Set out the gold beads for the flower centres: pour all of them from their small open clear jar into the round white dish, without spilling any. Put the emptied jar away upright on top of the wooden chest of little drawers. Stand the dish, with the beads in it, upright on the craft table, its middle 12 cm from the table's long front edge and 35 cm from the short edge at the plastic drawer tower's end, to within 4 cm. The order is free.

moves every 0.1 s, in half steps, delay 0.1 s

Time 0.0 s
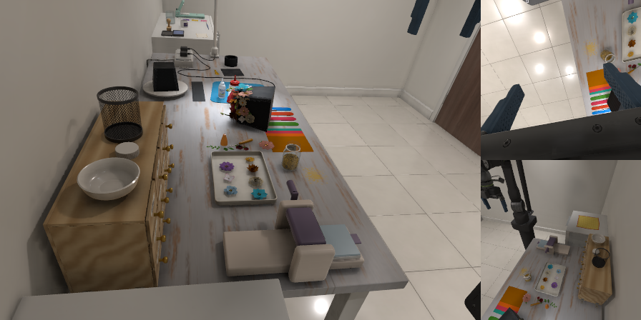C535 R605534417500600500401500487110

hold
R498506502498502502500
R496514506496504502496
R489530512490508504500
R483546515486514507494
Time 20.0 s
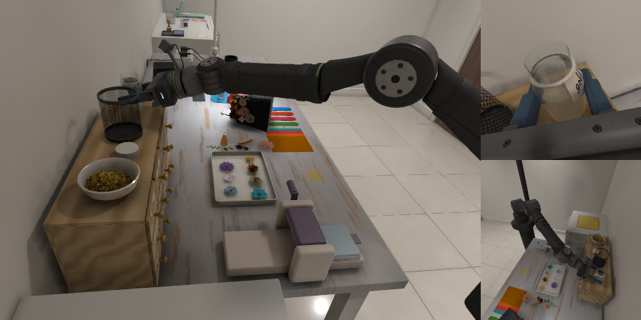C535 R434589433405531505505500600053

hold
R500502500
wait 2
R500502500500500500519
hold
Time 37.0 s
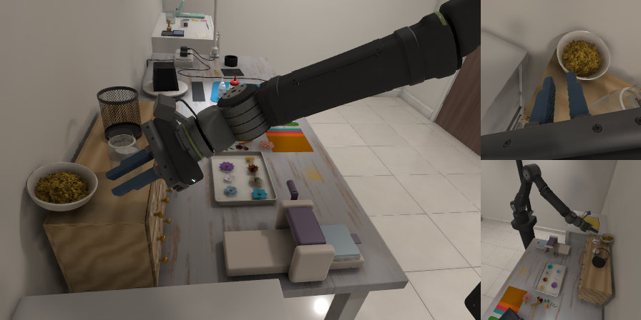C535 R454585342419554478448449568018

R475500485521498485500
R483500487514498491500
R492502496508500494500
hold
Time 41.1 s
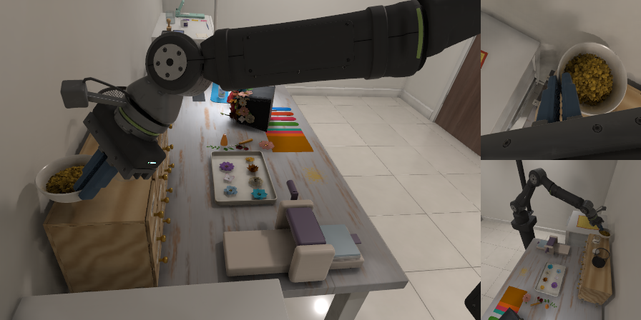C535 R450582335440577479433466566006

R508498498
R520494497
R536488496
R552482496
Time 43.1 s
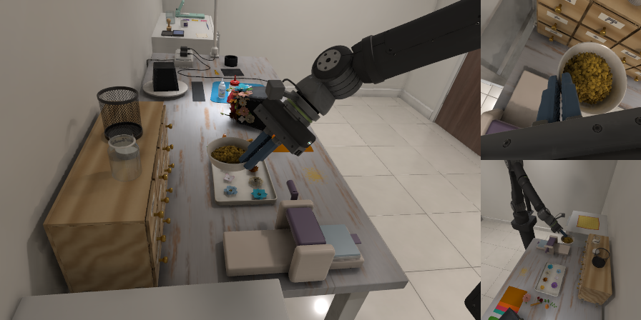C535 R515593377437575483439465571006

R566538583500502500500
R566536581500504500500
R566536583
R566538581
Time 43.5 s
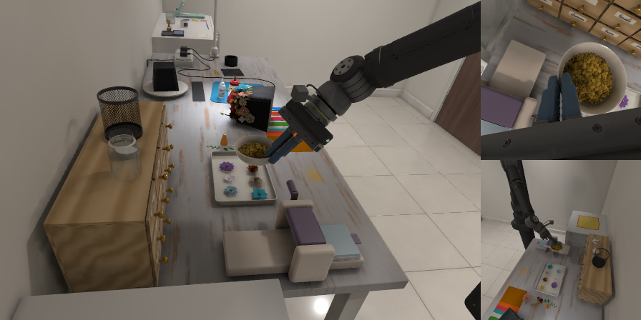C535 R527600392436575483440465572006

R567540577502502500500
R567544569502504500500
R569550563500504500500
R573556559
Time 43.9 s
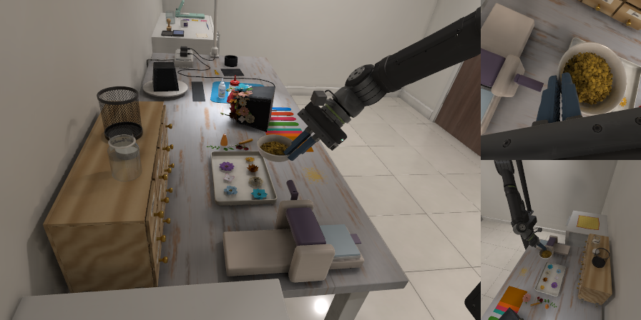C535 R541609408436575485441465573006

R574560551500502500500
R572564545500504500500
R572568543
R568564539500502502500
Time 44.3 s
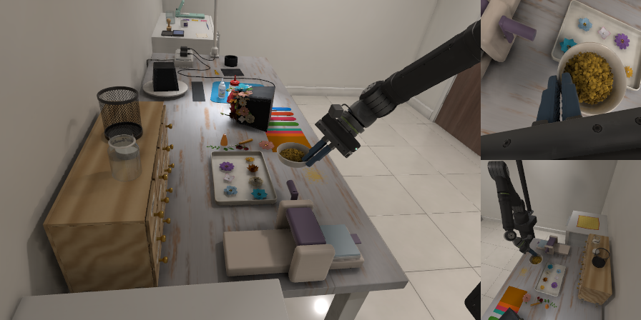C535 R556622418435575485443465574006

R558564535
R547560526502502500500
R529552517
R520546511
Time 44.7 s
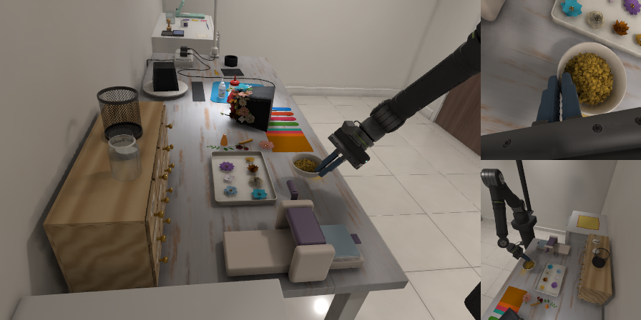C535 R568635425435575486444464575006

R508532506
R502522502
R500510500
R500506500
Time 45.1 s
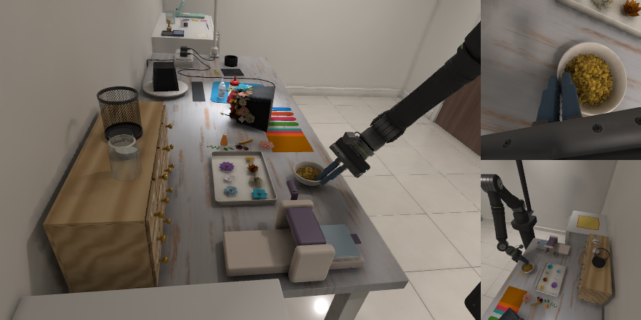C535 R569641426435575486444465575006

hold
hold
hold
hold
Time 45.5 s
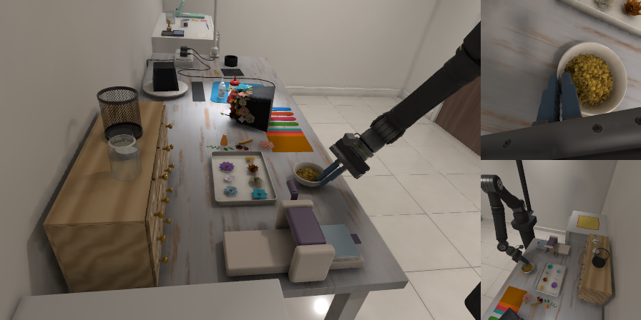C535 R569642426435575487444464575006

R500500500
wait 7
R500500500500500500514
hold
hold
hold
hold
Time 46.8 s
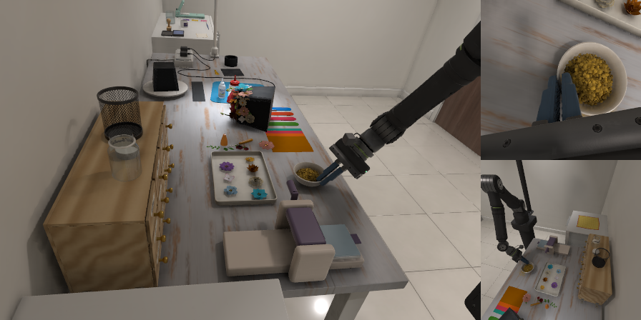C535 R569642426435575487444464575020

hold
hold
R504496500
R510490502500500500506
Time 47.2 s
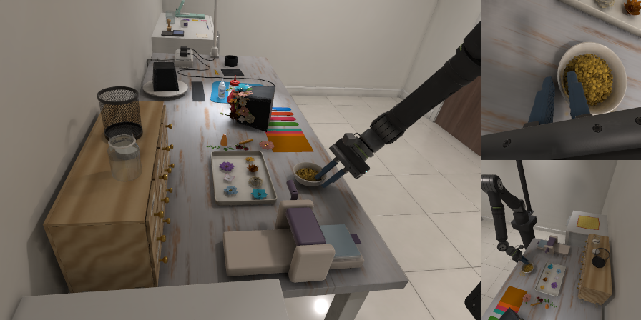C535 R570641426435575487444464575026

R522476503
R532462505498500500509
R542446508
R546436510500500500500
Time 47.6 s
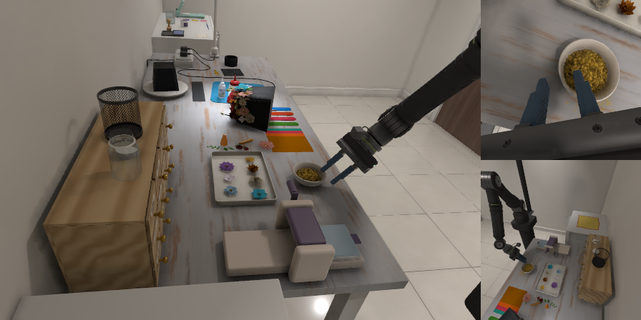C535 R576634427435575486444465575035

R548432510
R542438510
R532454507
R520472505
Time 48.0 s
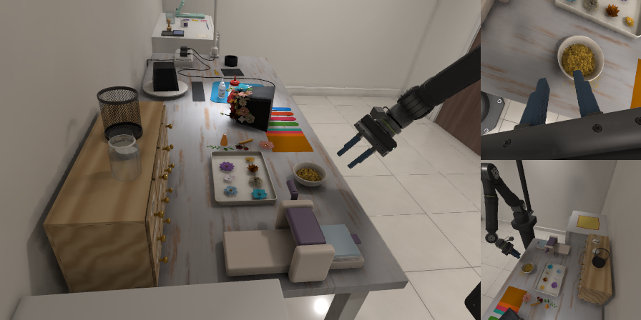C535 R585621429435575487444464575035

R508488500
hold
R500500500
hold
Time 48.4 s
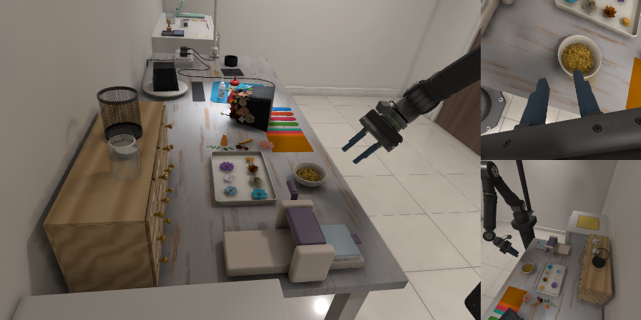C535 R586620429435575486444465575035

hold
hold
hold
hold
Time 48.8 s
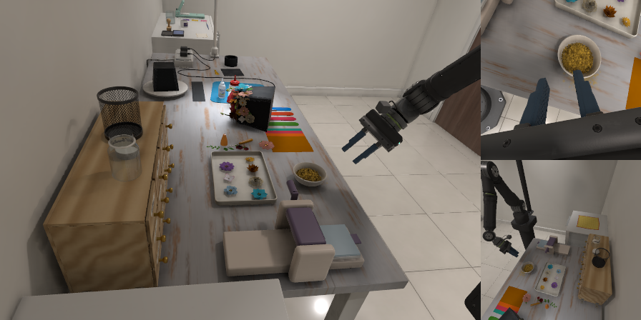C535 R586620429435575486444465575035

hold
hold
hold
hold
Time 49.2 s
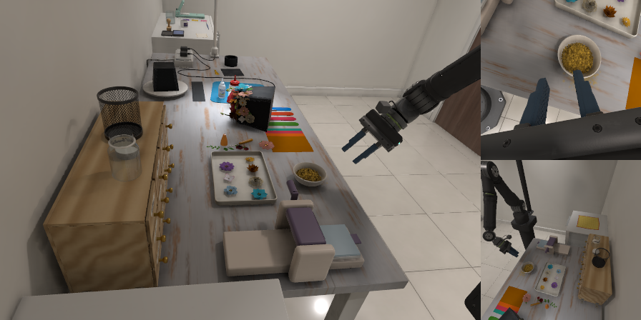C535 R586620429435575486444465575035

done
